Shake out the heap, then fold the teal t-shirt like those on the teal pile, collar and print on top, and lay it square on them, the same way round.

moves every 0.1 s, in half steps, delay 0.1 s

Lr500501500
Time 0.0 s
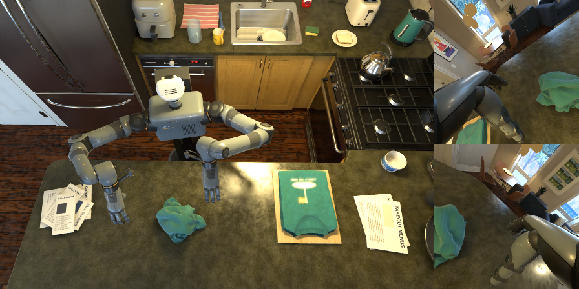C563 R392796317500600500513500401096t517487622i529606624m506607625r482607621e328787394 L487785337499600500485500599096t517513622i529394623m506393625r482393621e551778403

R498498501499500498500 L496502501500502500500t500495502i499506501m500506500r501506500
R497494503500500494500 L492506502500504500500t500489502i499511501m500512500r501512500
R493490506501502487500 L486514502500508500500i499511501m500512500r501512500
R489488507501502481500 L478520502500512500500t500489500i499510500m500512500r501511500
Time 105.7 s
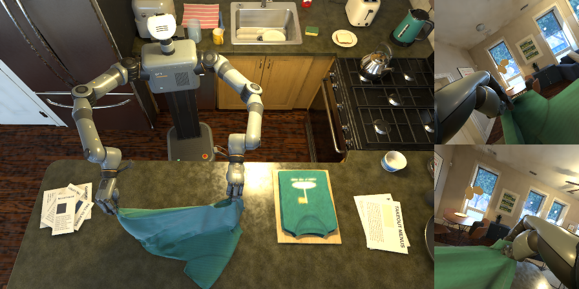C563 R393766308519578440474445421000t516542623i524550625m506546624r486543556e344742432 L510769324487578439490560579000t511453620i522465618m506437626r487451619e539768454

R493550543507498504500 L494544541508496500500
R494552545507498504500 L493548543508496500500
R494550545507498504500 L493548543508496498500
R494550545508500506500 L493546543508496498500
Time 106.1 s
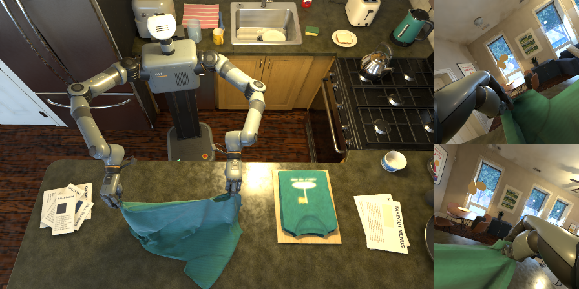C563 R392777317518581444476448418000t516542623i524550625m506546624r486543556e338744436 L509778333490581443488556582000t511453620i522465618m506437626r487451619e545770460

R493550543508500506500 L494546545508496500500
R493548543508498506500 L492546546510496499500
R494548545507498504500 L492544546510496497500
R494548545507498504500 L494544547508496498500
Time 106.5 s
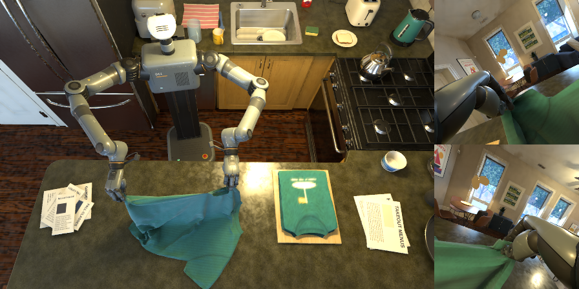C563 R391788327515584448479451415000t516542623i524550625m506546624r486543556e333745440 L507788343492585447486552585000t511453620i522465618m506437626r487451619e549772467

R493544543507498504500 L492542548508496500500
R494544545507498504500 L493542550508496500500
R494544545507498504500 L493544550508496498500
R494544545507500504500 L493544552508496498500
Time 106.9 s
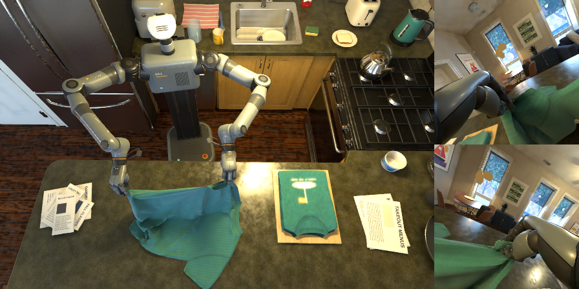C563 R390798337513587453481455412000t516542623i524550625m506546624r486543556e328746444 L506798353494587452483547587000t511453620i522465618m506437626r487451619e553773473

R494542545507500504500 L491542552508496500500
R492542546507498504500 L492542554508496500500
R492540546507498504500 L492542554508496500500e509510527
R494540545507498504500 L492540554508496500500
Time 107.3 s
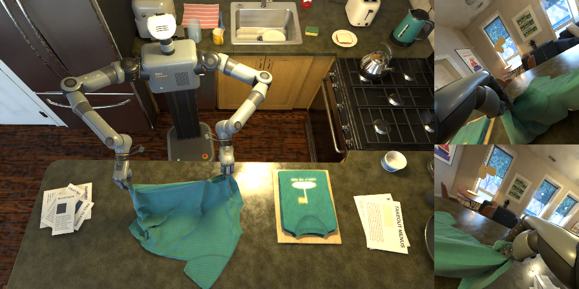C563 R388808347511590457484459410000t516542623i524550625m506546624r486543556e325747448 L504808365497590456481542589000t511453620i522465618m506437626r487451619e556774479

R494540545505498505500 L492540556508496500500
R494540545505500505500 L492540556506496498500
R493538543507500504500e494496510 L492538556506496498500
R493538543507500504500 L490536556508494500500
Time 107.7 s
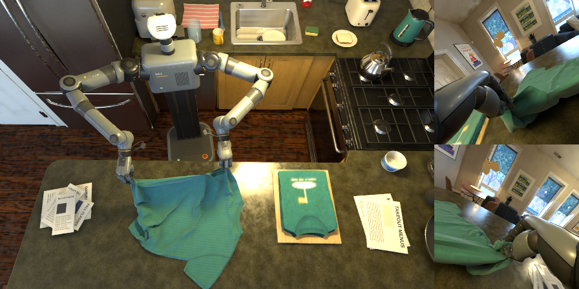C563 R387817357509592461485463408000t516542623i524550625m506546624r486543556e322748451 L502817377498592460479538590000t511453620i522465618m506437626r487451619e558775485

R493538543507500504500 L490536556510494499500
R493540543509500504500 L491536558510494499500
R495538543509500504500 L493534558508494500500
R496538545507500504500 L491532558508494500500
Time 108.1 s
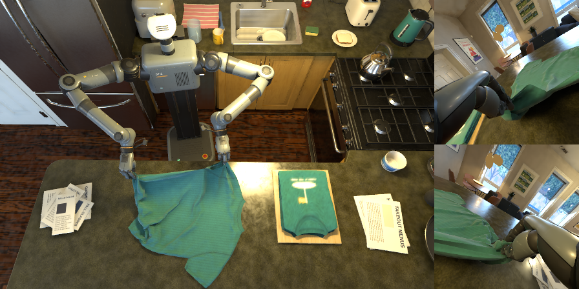C563 R386826367507594467486468406000t517542623i524550625m506546624r486543556e321748453 L500825390500594466475533591000t511453620i522465618m506437626r487451619e559775490

R495536543507500504500 L491532558508494500500
R495534536507500502500 L494528553508496500500
R496528532507500502500 L494522545506496500500
R497520526505500503500 L495516535506496500500
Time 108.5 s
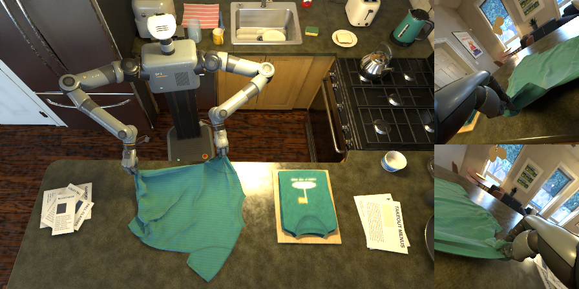C563 R385834376505596472487473405000t517542623i524550625m506546624r486543556e320750455 L499832403501596471471528592000t511453620i522465618m506437626r487452619e560774494

R498514517 L496512524
R500508508502500501500 L497506513
hold
hold
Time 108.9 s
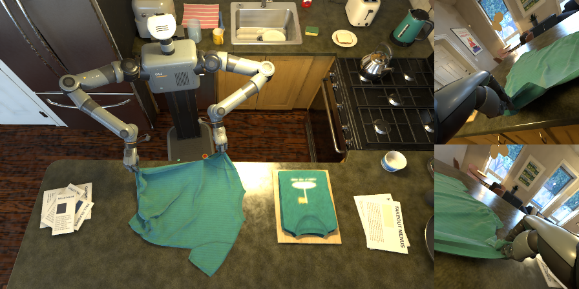C563 R384837380503597474487475404000t517542623i524550625m506546624r486543556e319751455 L498835409501596474470525592000t511453620i522465618m506437626r487452619e561774496

hold
hold
R499500498 L500500500
R499502498 L499502498
hold
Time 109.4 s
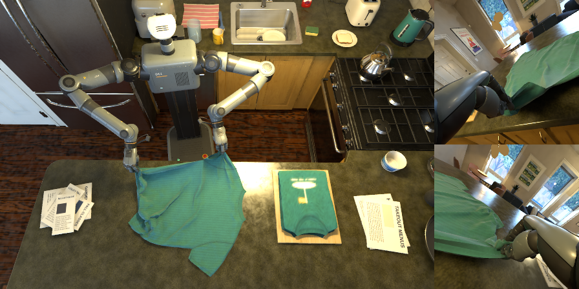C563 R384837380503597475487475404000t517542623i524550625m506546624r486543556e320751455 L498835408501597474470525592000t511453620i522465618m506437626r487452619e561774496

hold
hold
hold
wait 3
R501500502500504500500 L501500502500498500500
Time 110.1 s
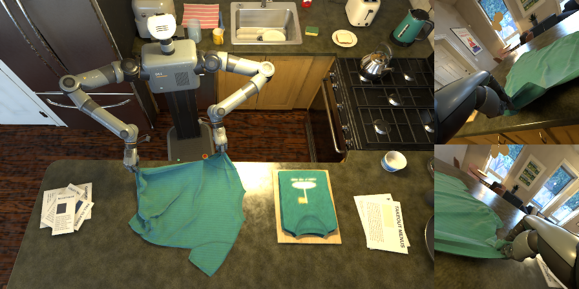C563 R384838380503597475487475404000t517542623i524550625m506546624r486543556e320751455 L498835408501597474470525592000t511453620i522465618m506437626r487452619e561774496

R499500504502508499500 L501498502502496499500
R498500507504514499500 L499498502502496501500
R498500507506518498500 L499500502502496501500
R496500509506522498500 L501500504502494501500
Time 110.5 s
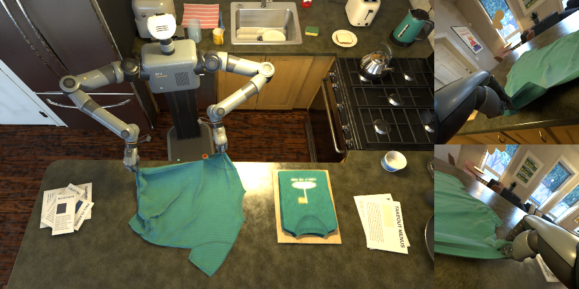C563 R384838381502597476481477405000t517542623i524551625m506546624r486543556e320751454 L498835409502597475468524591000t511453620i522465618m506437626r487452619e560775495

R497500511506526498500 L501500504502492501500
R497500513508528498500 L499498504502492501500
R497500511508526498500 L499498504502494501500
R495500512508526498500 L499498504502492501500
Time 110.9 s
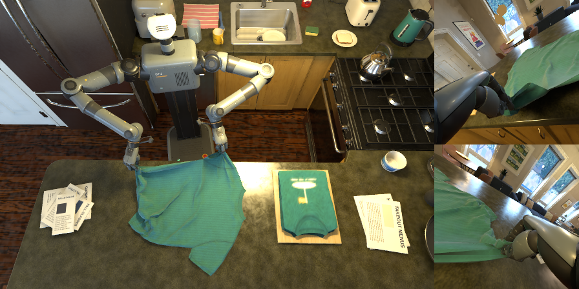C563 R383838383500598480463482409000t517542623i524551625m506546624r486543556e322752450 L498835409502597477463522590000t511453620i522465618m506437626r487452619e560776494

R497500511508528498500 L499500504502492501500
R497500511508528498500 L499500504502492501500
R497500511508528500500 L501500504502492499500
R495500512508526500500 L501498504502494499500
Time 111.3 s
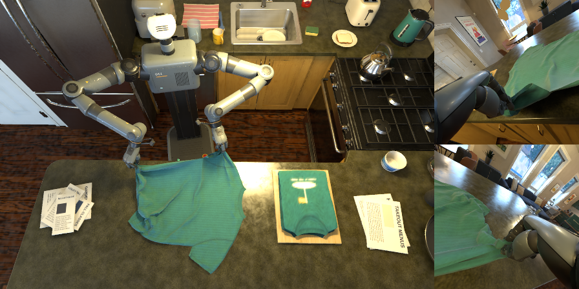C563 R383838386499599486444488418000t517542623i524551625m506546624r486543556e324753447 L497835410502598479457520588000t511453620i522465618m506437626r487452619e560778493

R497500511508526498500e514498484 L499498504502494501500
R495500512508528498500 L499500504502492501500
R495500512508526498500 L499500504502492501500
R494500510508526498500 L499500504502492501500
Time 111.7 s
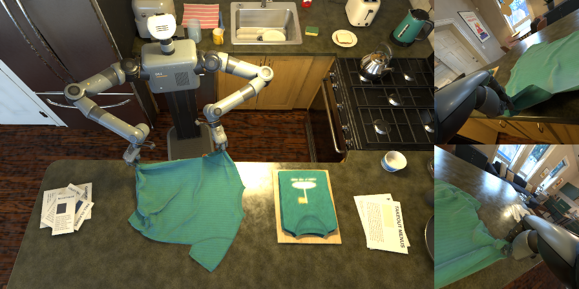C563 R382838389498600492428493430000t517542623i524551625m506546624r486543556e327754443 L498835411502598480452519586000t511453620i522465618m506437626r487452619e559779491

R497500511508526498500 L501498504502492501500
R497502511506524498500 L501500502502494501500
R496500509506522498500 L499500502502494501500
R495500505506516498500 L499500504
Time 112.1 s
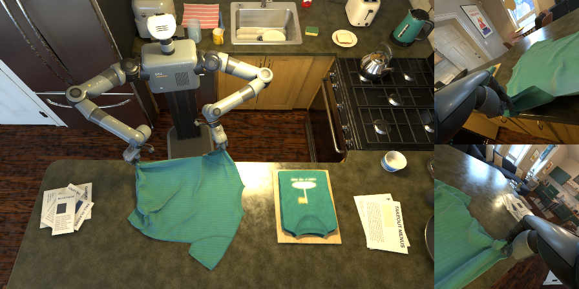C563 R381838391499600497416498445000t517542623i524551625m506545624r486543556e329755441 L498835412502598482448516584000t511453620i522465618m506437626r487452619e558780490

R497500505504510499500 L501498502502498499500
L501498502
R500500500500502500500
hold
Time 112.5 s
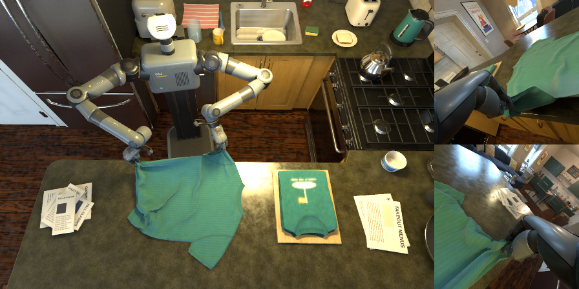C563 R380838392500600500412500453000t517542623i524551625m506545624r486543556e330756440 L497835412502599483446515583000t511453620i522465618m506437626r487452619e558781489

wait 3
L500502500
R500510500e500510500 L500512500e500516500
R500528500e500528500 L500528500e500532500
R501542502e500542500 L500542500e500542500
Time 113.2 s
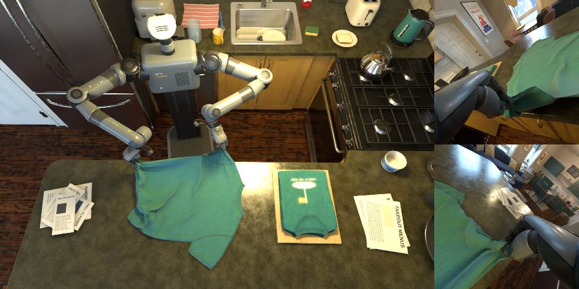C563 R380839392500600500412500453000t517542623i524551625m506545624r486543556e330757440 L497836412502599483446515583000t511453620i522465618m506437626r487452619e558782489

R500550500e499546498 L500550500e500546500
R498554501e501548498 L500552500e498548501
R498546501e500542500 L500544500e500542500
R500540500e500542500 L501540502e500542500
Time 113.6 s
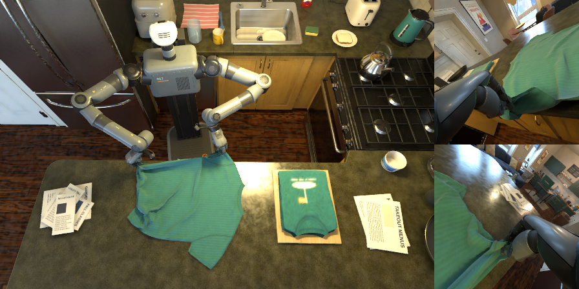C563 R380850392500600500412500453000t517542623i524551625m506545624r486543556e330767440 L497847412502599483446515583000t511453620i522465618m506437626r487452619e558792489

R500534500e498540501 L501536502e500542500
R500526500e499534502 L501528502e500534500
R500512500 L500512500
hold
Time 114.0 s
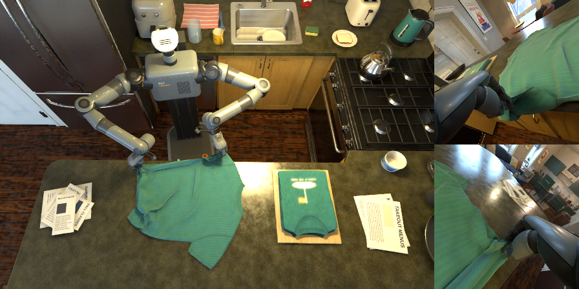C563 R380858392500600500412500453000t517542623i524551625m506545624r486543556e330775440 L497855413502599483446515583000t511452620i522465618m506437626r487452619e558801490

hold
hold
hold
hold
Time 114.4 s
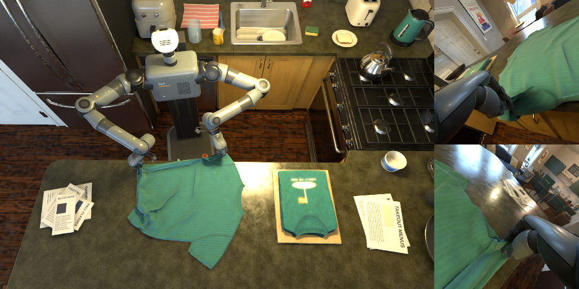C563 R380858392500600500412500453000t517542623i524551625m506545624r486543556e330776440 L497855412502599483446515583000t511452620i522465618m506437626r487452619e558801489

Rt506537479m500484489
Rt503523488i499491497m500495495r500499502
Rt500495499i501511500m500518501r500499505
Rt500475501i503527500m500533502r500497507
Rt499467501i503526499m500530501r500498507
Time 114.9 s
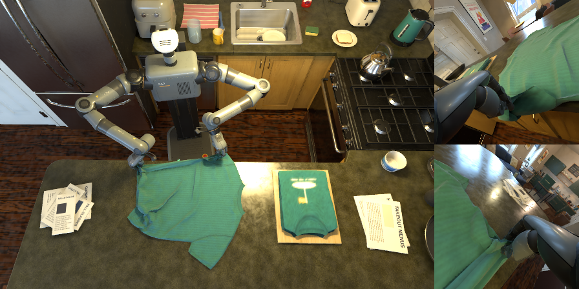C563 R380858392500600500412500453000t518541622i524557626m506555624r487541560e330776440 L497855412502599483446515583000t511452620i522465618m506437626r487452619e558801489

Ri502520498m500521499r500499505
Rt500489499i501508499m500508499
Rt500498500i500502500r500501502
hold
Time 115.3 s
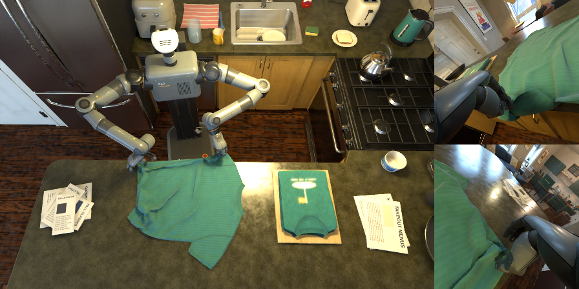C563 R380858392500600500412500453053t517512623i527581624m506581624r487540566e330776440 L497855412502599483446515583000t511452620i522465618m506437626r487452619e558801489

hold
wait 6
R496488499500498500500t500495500i501505500m500505500
R491474498500496500500t500490500i501510500m500510500
R489458497500494500500
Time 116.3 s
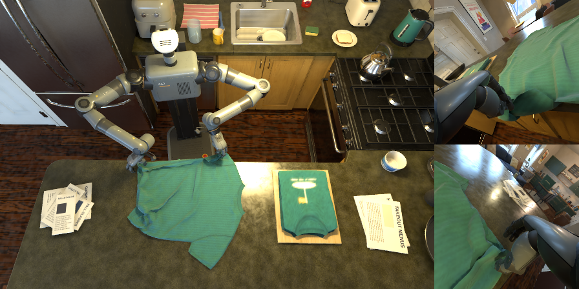C563 R380857392500600500412500452058t517510624i527584625m506584624r487541567e329775441 L497855412502599483446515583000t511452620i522465618m506437626r487452619e558801489

R486446493500490500500
R485440490500484500500i500502500
R484440488500480500500
R488442485500478500500
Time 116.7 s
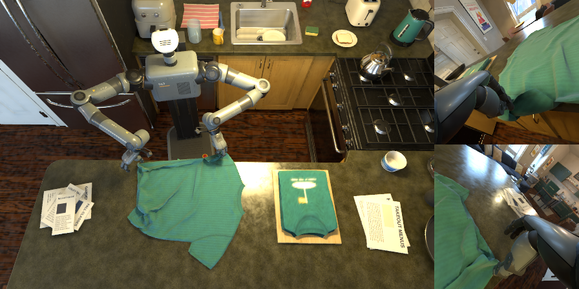C563 R377845390500600500417500444072t517502624i528591625m506591624r487541567e325770446 L497855412502599483446515583000t511452620i522465618m506437626r487452619e558801489

R488444480500474500500
R489446474500472500500
R490450470500472500500
R493452465500472500500
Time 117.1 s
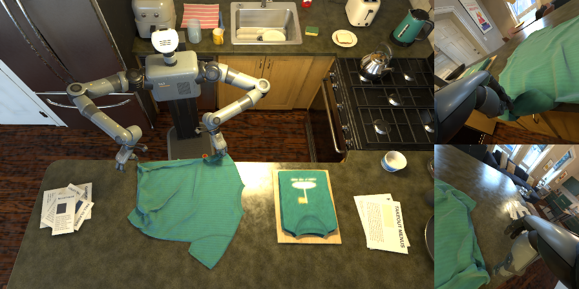C563 R374833385500600500430500428072t517502624i528591625m506591624r487541567e321765454 L497855412502599483446515583000t511452620i522465618m506437626r487452619e558801489

R494454462500474500500
R495458460500474500500
R498460455499472498500
R499462451499472498500
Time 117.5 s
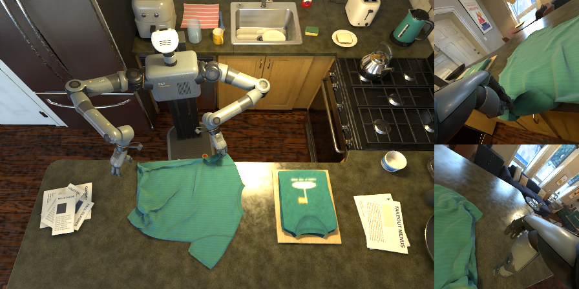C563 R373823377500600500446500416073t517502624i528591625m506591624r487541567e320763457 L497855412502599483446515583000t511452620i522465618m506437626r487452619e558801489

R500468448500474500500
R503476449498476501500
R504482453498478499500
R503488464499484498500
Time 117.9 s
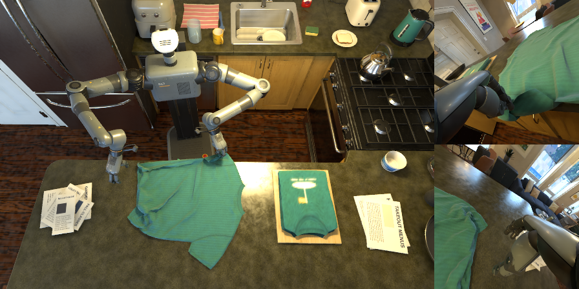C563 R373816365500600500464500407073t517502624i528591625m506591624r487541567e321763455 L497855412502599483446515583000t511452620i522465618m506437626r487452619e558801489

R504492476500490500500
R501496489498494501500
hold
hold
